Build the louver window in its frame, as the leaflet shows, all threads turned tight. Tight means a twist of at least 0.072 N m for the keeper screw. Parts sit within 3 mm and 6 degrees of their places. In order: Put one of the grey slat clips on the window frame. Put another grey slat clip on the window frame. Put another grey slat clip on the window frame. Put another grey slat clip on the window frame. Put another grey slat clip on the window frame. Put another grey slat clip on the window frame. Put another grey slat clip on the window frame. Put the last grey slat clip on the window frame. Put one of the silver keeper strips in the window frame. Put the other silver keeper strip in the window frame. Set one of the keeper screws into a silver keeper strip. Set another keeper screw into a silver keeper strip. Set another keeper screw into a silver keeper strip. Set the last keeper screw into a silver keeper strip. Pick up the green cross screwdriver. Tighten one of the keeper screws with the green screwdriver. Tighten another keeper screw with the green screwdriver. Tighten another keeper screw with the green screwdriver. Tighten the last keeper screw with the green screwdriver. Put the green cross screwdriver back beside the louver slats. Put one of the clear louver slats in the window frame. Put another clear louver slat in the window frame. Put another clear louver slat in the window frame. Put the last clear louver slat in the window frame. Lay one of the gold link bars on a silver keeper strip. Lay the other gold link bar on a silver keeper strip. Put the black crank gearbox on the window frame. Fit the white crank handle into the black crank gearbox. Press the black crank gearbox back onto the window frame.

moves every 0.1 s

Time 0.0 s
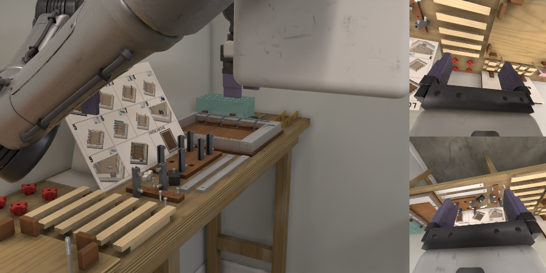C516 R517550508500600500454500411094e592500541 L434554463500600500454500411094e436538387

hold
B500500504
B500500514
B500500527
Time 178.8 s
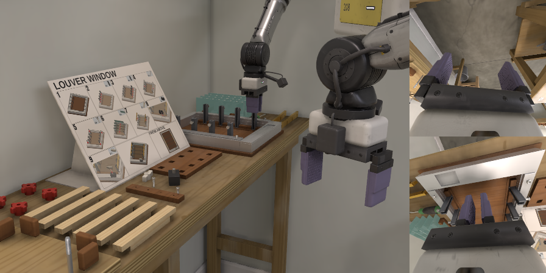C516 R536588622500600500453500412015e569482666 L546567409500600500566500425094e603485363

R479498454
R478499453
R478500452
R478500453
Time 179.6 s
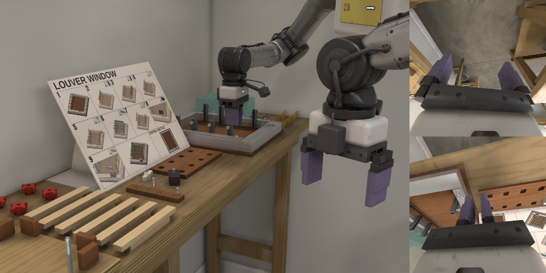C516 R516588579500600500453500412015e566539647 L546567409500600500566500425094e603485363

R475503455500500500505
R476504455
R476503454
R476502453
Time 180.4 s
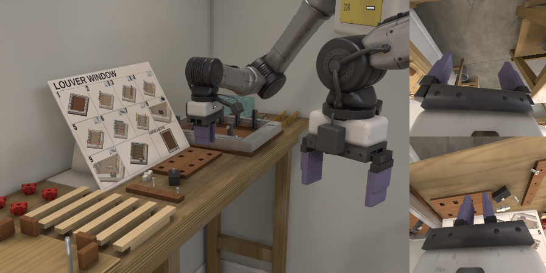C516 R495590540501600500453500412020e542558608 L546567409500600500566500425094e603485363

R478500454500500501503
R478500456e476498459
R479501458
R480501461499500500496
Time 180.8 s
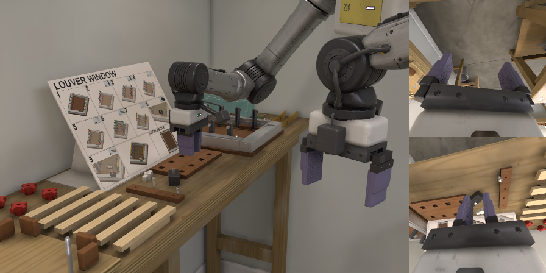C516 R487590523500600500453500412023e532558590 L546567409500600500566500425094e603485363

R482503463
R485511472
R489519482500500501506
R495524492
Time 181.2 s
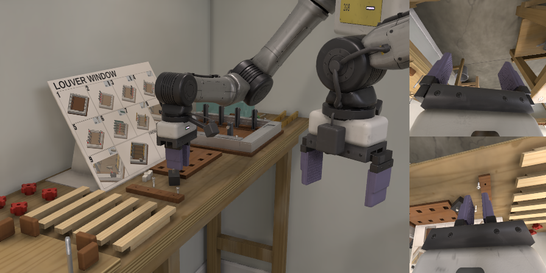C516 R480596510500600500453500412019e528557577 L546567409500600500566500425094e603485363

R499524499
R501521501
R501517500
R500512500
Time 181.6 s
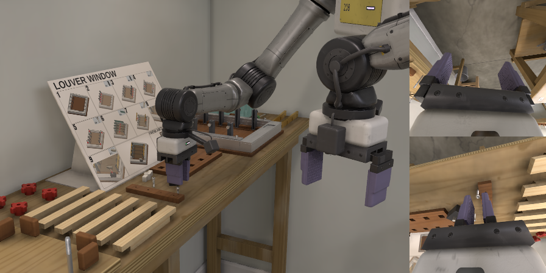C516 R480604510500600500453500412019e530558575 L546567409500600500566500425094e603485363

R500508500
R500504501
hold
hold
R500503500
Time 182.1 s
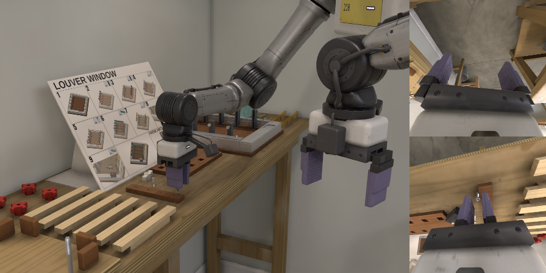C516 R480606510500600500453500412019e530559575 L546567409500600500566500425094e603485363

R500506501
R500508501
R500508501
R500507500
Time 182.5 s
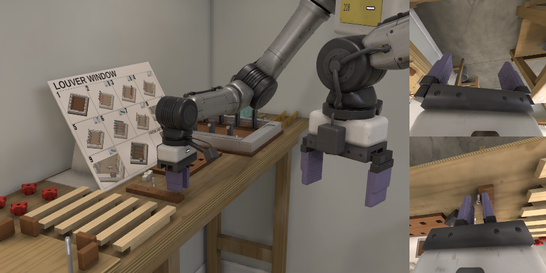C516 R480609511500600500453500412019e531559575 L546567409500600500566500425094e603485363

R500505500
R500503500
hold
hold
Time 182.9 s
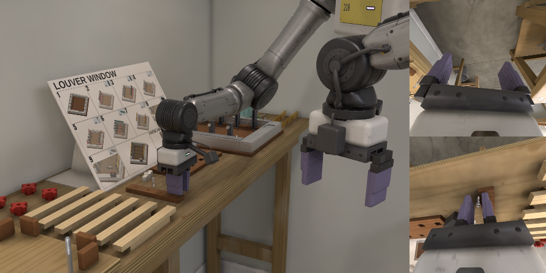C516 R480610510500600500453500412019e531559575 L546567409500600500566500425094e603485363

R500500500500500500496
hold
hold
hold
R500500500500500500496
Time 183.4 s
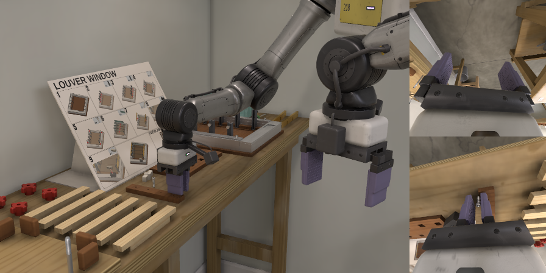C516 R480610510500600500453500412011e531559575 L546567409500600500566500425094e603485363

hold
R500500500500500500497
hold
hold
hold
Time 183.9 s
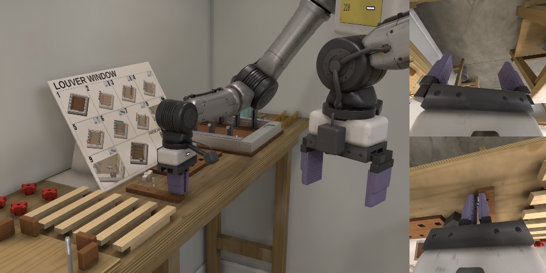C516 R480610510500600500453500412008e531559575 L546567409500600500566500425094e603485363

R500500500500500500497
R500500500500500500506
hold
hold
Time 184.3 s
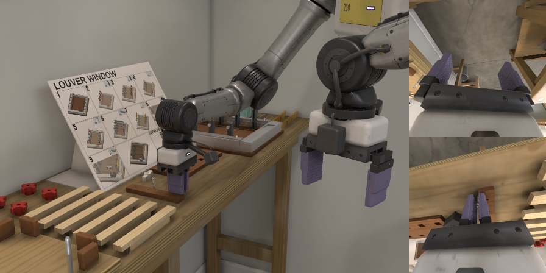C516 R480610510500600500453500412008e531559575 L546567409500600500566500425094e603485363

hold
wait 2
R500493501
R500484501e495496505
R500473501
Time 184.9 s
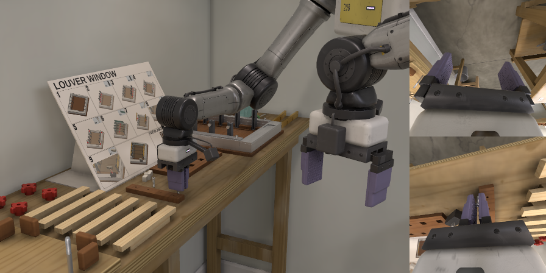C516 R480608511500600500453500412008e530559576 L546567409500600500566500425094e603485363

R500465501
R500457503
R501454509
R506468526
